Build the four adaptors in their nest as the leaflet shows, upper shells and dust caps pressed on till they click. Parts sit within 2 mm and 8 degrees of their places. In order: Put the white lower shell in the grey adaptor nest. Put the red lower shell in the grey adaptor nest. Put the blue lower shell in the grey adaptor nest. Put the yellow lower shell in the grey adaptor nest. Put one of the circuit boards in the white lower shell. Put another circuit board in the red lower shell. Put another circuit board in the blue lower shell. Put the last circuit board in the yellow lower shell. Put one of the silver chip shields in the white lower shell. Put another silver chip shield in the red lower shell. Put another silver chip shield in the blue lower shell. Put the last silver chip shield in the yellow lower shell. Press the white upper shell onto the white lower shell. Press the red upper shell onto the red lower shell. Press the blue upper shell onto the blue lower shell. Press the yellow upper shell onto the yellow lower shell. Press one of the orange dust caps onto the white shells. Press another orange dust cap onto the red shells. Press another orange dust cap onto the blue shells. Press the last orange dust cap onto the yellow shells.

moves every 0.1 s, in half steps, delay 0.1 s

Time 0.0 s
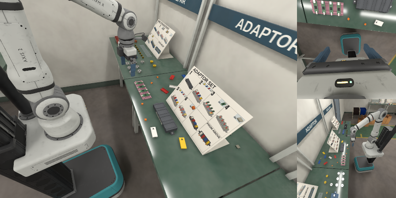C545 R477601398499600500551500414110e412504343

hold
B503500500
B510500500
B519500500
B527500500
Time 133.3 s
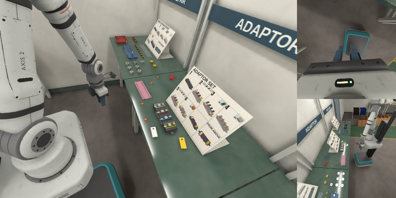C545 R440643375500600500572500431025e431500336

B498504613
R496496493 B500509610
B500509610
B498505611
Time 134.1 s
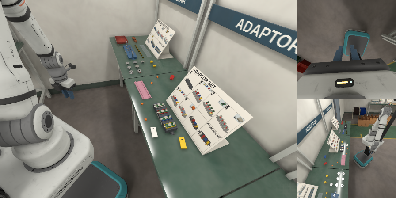C545 R390643379500600499598500479025e402500340

B509514591
B506509574
B502504566
R513490484 B502506572
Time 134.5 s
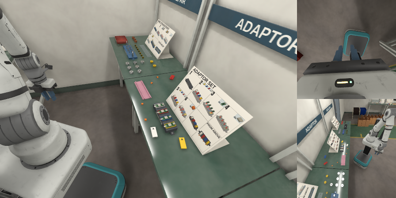C545 R372643376501600499600499500025e391500340

B501509568
B499506565
B500507565
B501510555
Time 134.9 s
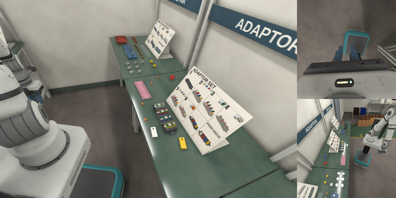C545 R360642368500600500599500516025e384500338

B498508547
B498507542
B498509534
B497509526
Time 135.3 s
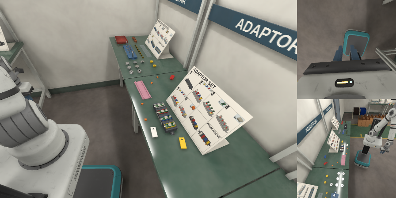C545 R351642364500600500596500527025e378500335

B497508518
B498509513
R501500502 B502509507
B507509504
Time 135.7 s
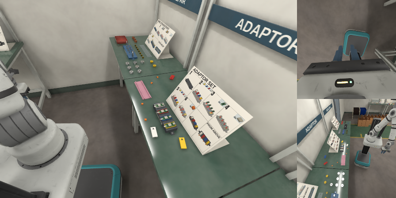C545 R348643362500600500595500530025e376500334

B513509499
B519509494
B525508487
B530507484
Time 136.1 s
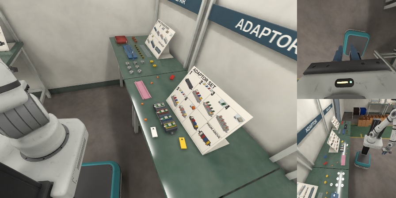C545 R345643368500600500594500533025e374500340

B534506483
B538506482
B543505482
B546504482
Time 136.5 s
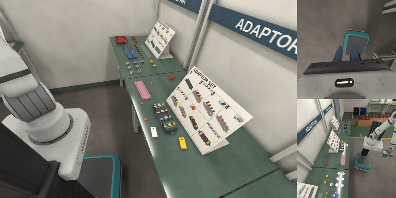C545 R343643384500600500594500534025e373500354

B549504482
B551503482
B553502481
B555501481
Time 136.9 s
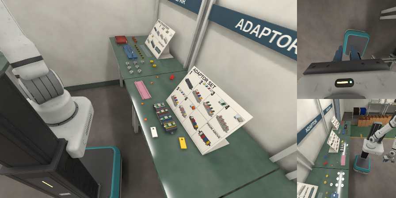C545 R341643405500600500594500534025e370500375

B555501481
B555500481
B554499481
B552498482
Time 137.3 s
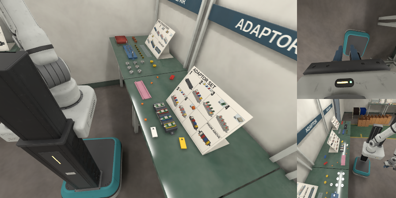C545 R339643428500600500594500533025e368500398

B550498483
B547497485
B544497487
B540496490
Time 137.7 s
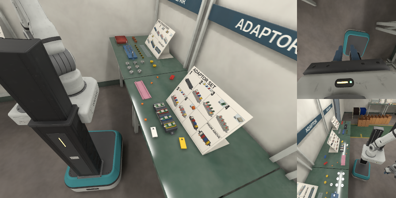C545 R337643450500600499595500532025e366500420

B536496492
B531496496
B526496499
B520495502
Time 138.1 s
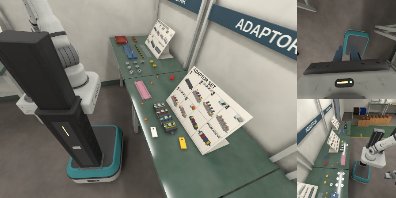C545 R337643466500600499595500530025e366500436

B514495504
B509495505
B504495504
B501495497
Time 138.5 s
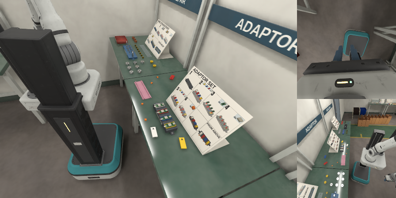C545 R337643471500600499596500530025e365500443

B500495485
B500495467
B500495448
R501500502 B500495431
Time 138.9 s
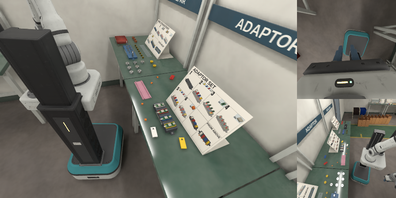C545 R340643474500600499597500525025e367500444

R501500502500502500500 B500495417
B500495406
R501500502 B500495397
B500495390
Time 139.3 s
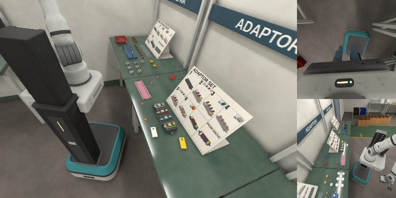C545 R352643482500600499600500510025e373500448

R503500500 B500494387
B500494386
B500493388
B500492393
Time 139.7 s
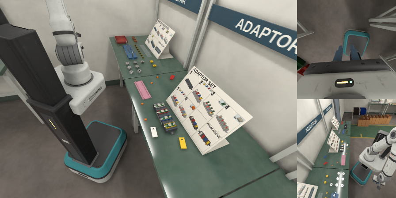C545 R371643489500600499599500488025e384500452

B500492399
B499492409
R497500500 B500490426
B499490441
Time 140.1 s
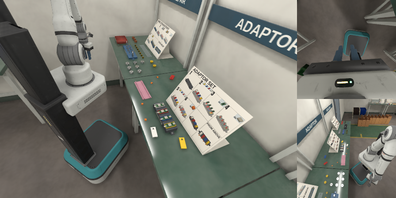C545 R388643493500600499595500470025e394500454

R497500500 B499489456
hold
R500500500
R497500500500498500500
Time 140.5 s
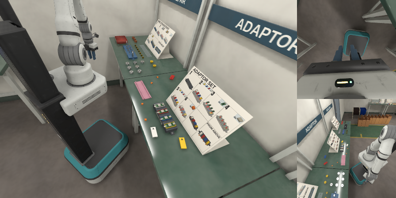C545 R395643494500600499593500462025e399500455

hold
hold
hold
hold
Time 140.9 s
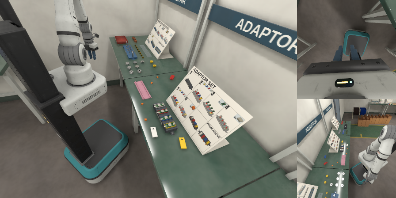C545 R395643494500600499593500462025e399500455

R503486500500502500500 B500500500
R512474498500504500500
R541468493500516500500
R570472484500530500500
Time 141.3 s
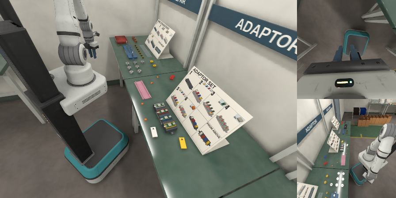C545 R397640494500600499592500460025e400499452

R600478477500544500500
R617482469500552500500
R622488463500556500500
R622492457499558498500
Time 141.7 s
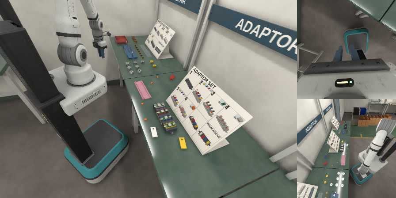C545 R418635489499600500574501433025e408496444

R620496451499558498500
R615496445500558497500
R613496439500560497500
R612498435499560498500
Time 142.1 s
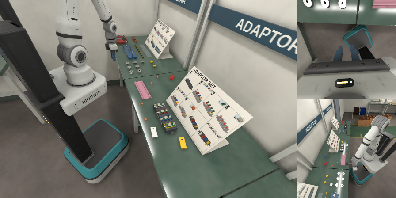C545 R443634478499600501540501408025e417495438

R610500429499558498500
R604502422497556497500
R599502416497556497500
R597504413499554498500
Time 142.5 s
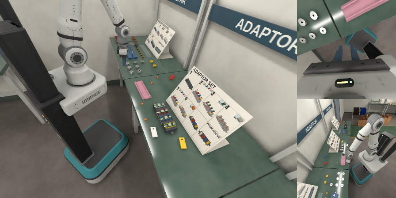C545 R464634462499600501499501400025e426495433

R590504408499552498500
R585504402499552498500
R579504397497550500500
R575506395497550500500
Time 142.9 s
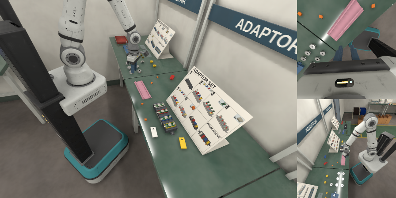C545 R483635443499600501461501408025e435497426

R569508392499548498500
R564508386499546498500
R556510382497544500500
R550510381497544500500
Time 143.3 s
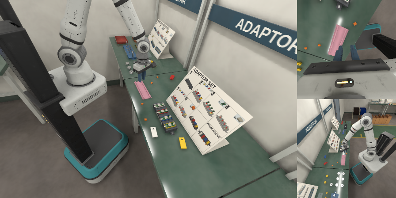C545 R496636420499600502433501426025e444499417

R545512381499542498500
R539514377499540498500
R532516375497538500500
R527518375497538500500
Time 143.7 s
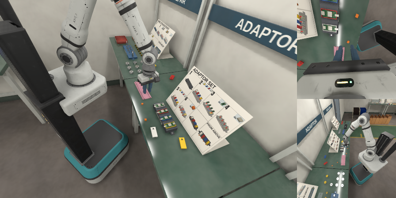C545 R505639395500600502414501450025e451503406

R520520375497536500500
R515522379499534498500
R509524394499530498500
R504526417497524500500
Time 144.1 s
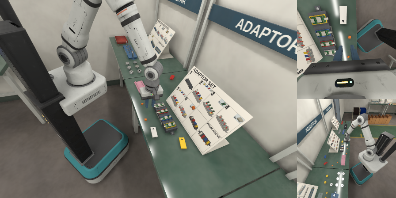C545 R508643370500600502404501473025e457509393

R501528448498514501500
R500526474498506501500
R500518490
R499510498499500498500
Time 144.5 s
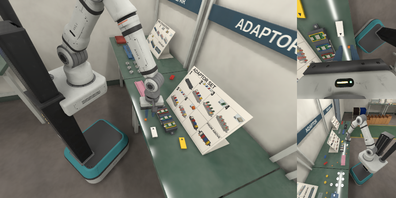C545 R508648360500600501402500482025e460514385

hold
hold
hold
R503490500
R505484496500500500521
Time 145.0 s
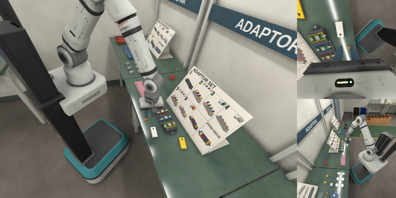C545 R508649360500600501402500482025e461514384

R513496484
R523522471
R532554461
R533576458
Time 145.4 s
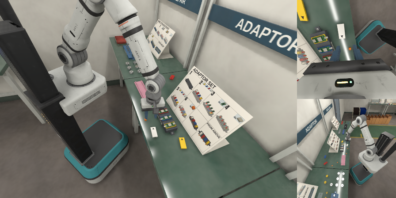C545 R511649357500600501402500482044e462516383

R525580467
R515572483
R506550495
R502532499
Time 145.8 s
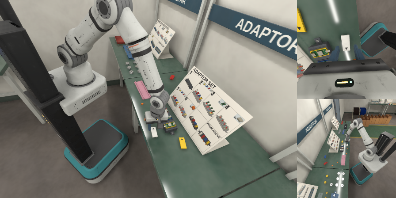C545 R516665350500600501402500482046e472528375

R502516499
R500508500
R500502500
hold
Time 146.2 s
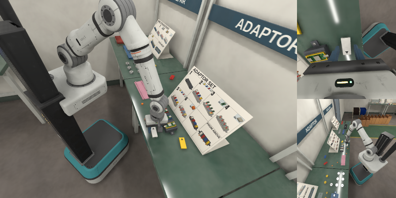C545 R517669350500600501402500482046e474532374

hold
R500500500
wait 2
R500506500
R501510502500500500495
R501512502
R500508500
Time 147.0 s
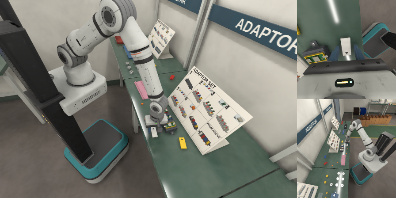C545 R517671350500600501402500482046e474532374

R500504500
hold
R500500500500500500496
hold
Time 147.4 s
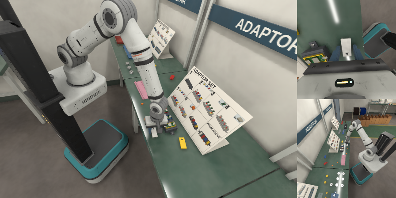C545 R517672350500600501402500482041e475533373

R500500500500500500463
hold
hold
hold
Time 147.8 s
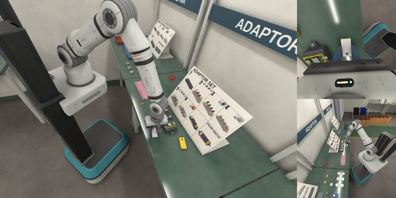C545 R517672350500600501402500482030e475533373

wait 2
R498486501
R501470504500494500500
R505450522500478500500
R509440542500458500500
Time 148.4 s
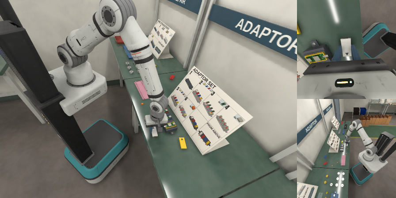C545 R517669350500600501402500481029e474531374

R513442567498432501500
R519450583500414500500
R519464593501406502500
R519474593501402502500
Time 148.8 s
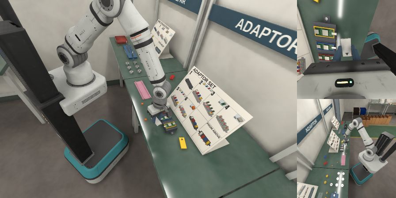C545 R520657363500600500420500440029e471522385

R517484594500402500500
R519492593500404500500
R518502586500408500500
R516512577501418502500
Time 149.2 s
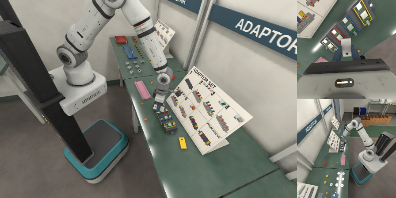C545 R524653382500600500479499402029e471519396

R514522561503434500500
R511530545502452499500
R506530526502472499500
R500524510
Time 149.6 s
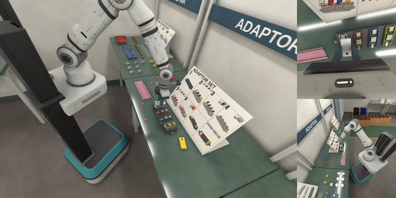C545 R527658395499600500529500404029e475522403

R501516502500498500500
R500510500
hold
hold
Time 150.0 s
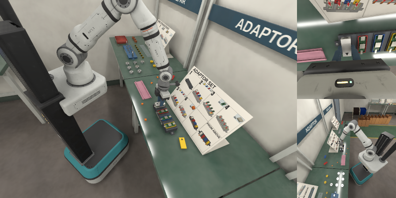C545 R528662397499600500533500406029e478524404

hold
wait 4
R502504499
R500508497
R500510497
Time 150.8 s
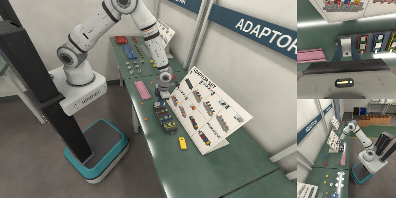C545 R528662397499600500533500406029e478525404

R500508500
R501506502
R500504503
R498506501
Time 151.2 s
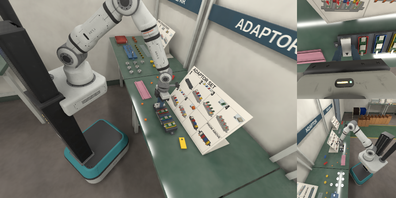C545 R528664397499600500533500406029e479526404

R500508500
R500510500
R500510500
R500506500
R500502500
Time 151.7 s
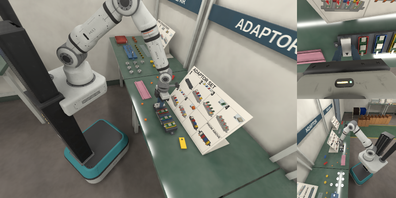C545 R528664397499600500533500406029e479526404

R501498502496500511500
R503494500492500519500
R503496500494500515500
hold
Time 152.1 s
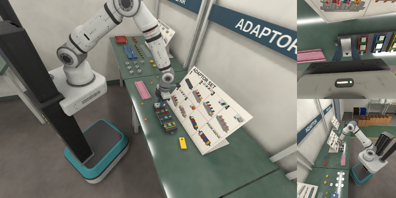C545 R528663397492600497533500406029e480527405

hold
hold
hold
R500502500502500493500
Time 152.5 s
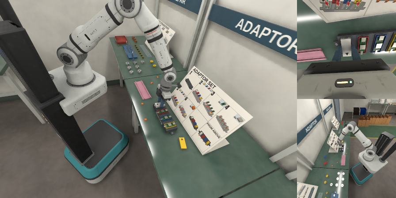C545 R528663397490599497533500406029e481528405

R500504500504500486500
R500504500504500486500
R500504500504500489515
R500504500503500495508
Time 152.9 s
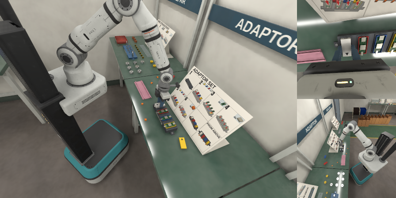C545 R528664397499600500533500406029e479526404

hold
hold
hold
hold
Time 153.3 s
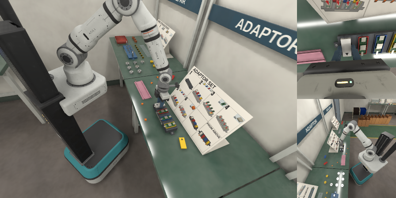C545 R528664397500600500533500406037e479526403

hold
hold
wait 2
R500484503
R502470512500498500509
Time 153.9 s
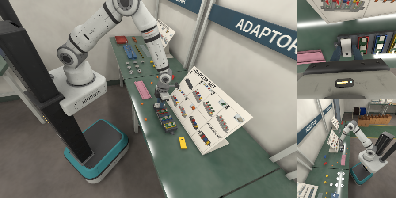C545 R528664397499600500533501406037e479526403

R506462539499490498500
R513466572500482500500
R521474602500476500500
R526482618500472500500
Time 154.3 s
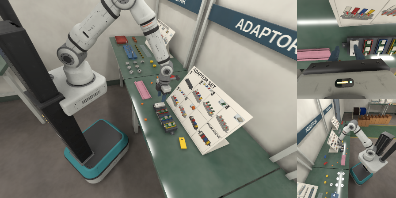C545 R530657407500600500541500409046e476522409

R531490627500470500500
R534494627500468500500
R538498626500468500500
R540502622501470502500
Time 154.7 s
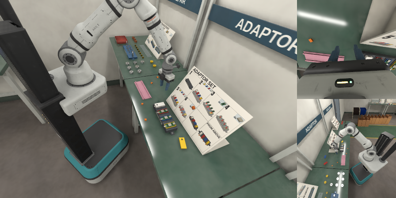C545 R537655434500600499561499421046e477524423

R545508621501470502500
R548512619502470499500
R551514619502470499500
R552516618500470500500
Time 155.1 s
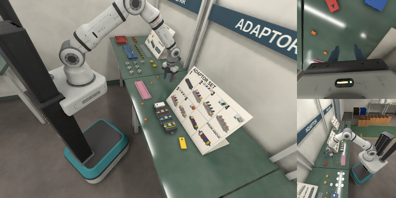C545 R547657459500600499577500436046e481532437

R554524611500470500500
R554530601502472499500
R545534580502478499500
R535536559502484499500
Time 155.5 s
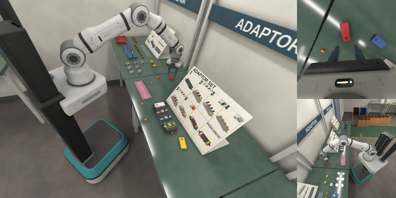C545 R558662482499600499588500453046e487548450

R522536534502490499500
R510530515
R503520503
R500508500
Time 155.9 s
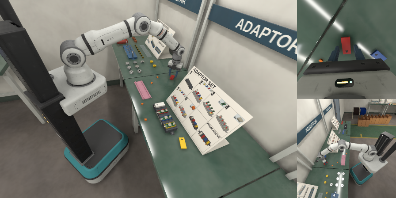C545 R562669488499600499591500459046e490561455

R499504498
hold
hold
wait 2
R500504500
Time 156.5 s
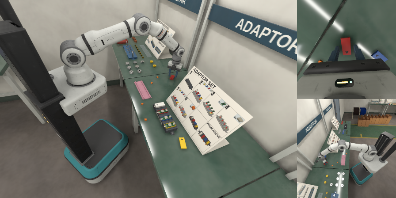C545 R562670488500600499591500459046e490561455

R500510500500500500495
R500512500
R499508498
R499504498
